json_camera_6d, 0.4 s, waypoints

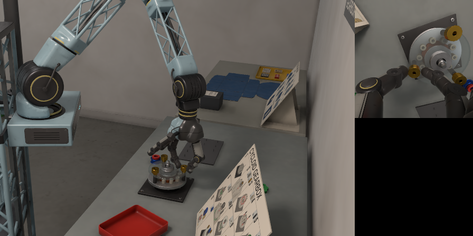R 24 159 1459, -5 92 38, -79 -27 55, 25, tips 0 -23 176, 30 126 156, 0 25 179, -30 126 156. Camera 792, 5 -93 -37
{"arm": {"position": [0.024, 0.159, 1.459], "rotation": [-0.606, 0.274, -0.747, -0.794, -0.267, 0.546], "gripper": 0.025, "thumb": [0.000, -0.023, 0.176], "index": [0.030, 0.126, 0.156], "middle": [0.000, 0.025, 0.179], "ring": [-0.030, 0.126, 0.156]}}

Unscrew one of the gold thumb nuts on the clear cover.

{"arm": {"position": [0.024, 0.158, 1.460], "rotation": [-0.605, 0.274, -0.747, -0.794, -0.267, 0.545], "gripper": 0.005, "thumb": [0.000, -0.010, 0.172], "index": [0.030, 0.126, 0.156], "middle": [0.000, 0.013, 0.178], "ring": [-0.030, 0.126, 0.156]}}
